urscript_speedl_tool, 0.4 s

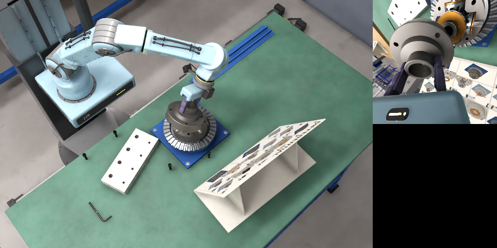R -22 1231 771, -34 88 -34, 64 48 60, 52. Base. Camera 1453, -3 87 49, 100 4 0

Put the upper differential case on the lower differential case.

speedl(in_tool([0.028, 0.055, -0.018, -0.06, 0.05, 0.06]), a=5)
rq_move(107)
set_base([0.000, 0.000, 0.000])
